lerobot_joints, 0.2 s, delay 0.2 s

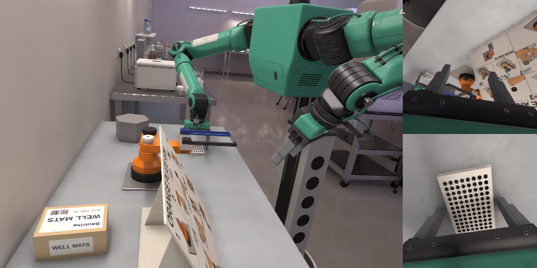R joints 68 43 -121 123 -133 64 15, 336 -183 20, 0 0 -100, 99 -16 0, 99. L joints 52 116 -80 130 118 -44 -65, 316 457 266, 23 -44 -87, 88 48 -1, 70. Torso joints 767. Base. Camera 704 977 515, -30 -89 -34, -95 29 9
{"right_j1.pos": 67.9, "right_j2.pos": 43.1, "right_j3.pos": -121.3, "right_j4.pos": 122.9, "right_j5.pos": -133.3, "right_j6.pos": 64.0, "right_j7.pos": 14.6, "right_grip.pos": 90, "left_j1.pos": 52.3, "left_j2.pos": 115.9, "left_j3.pos": -79.9, "left_j4.pos": 129.7, "left_j5.pos": 117.6, "left_j6.pos": -43.9, "left_j7.pos": -64.5, "left_grip.pos": 64, "t1.pos": 767.3, "forward.pos": 0.0, "left.pos": 0.0, "turn_left.pos": 0.0}

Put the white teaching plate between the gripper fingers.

{"right_j1.pos": 68.5, "right_j2.pos": 42.6, "right_j3.pos": -122.2, "right_j4.pos": 122.7, "right_j5.pos": -133.3, "right_j6.pos": 63.4, "right_j7.pos": 15.1, "right_grip.pos": 90, "left_j1.pos": 52.3, "left_j2.pos": 115.9, "left_j3.pos": -79.8, "left_j4.pos": 129.7, "left_j5.pos": 117.7, "left_j6.pos": -43.9, "left_j7.pos": -64.5, "left_grip.pos": 63, "t1.pos": 767.0, "forward.pos": 0.1, "left.pos": 0.0, "turn_left.pos": 0.0}
